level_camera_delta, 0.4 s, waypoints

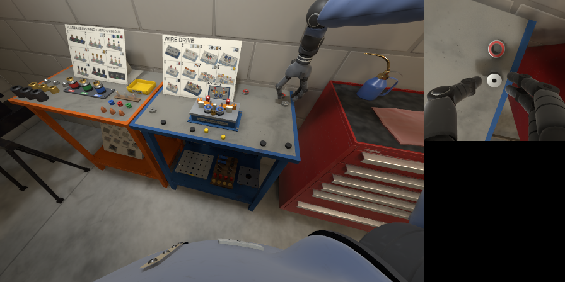R 404 485 707, 0 100 0, 100 0 -5, 50, tips 0 -37 177, 15 35 178, -15 35 178. Base. Camera 536, 0 77 63, 100 0 0

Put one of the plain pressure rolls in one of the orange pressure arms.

R499521499500500500501t500500500i500500500m500500500 B500500500
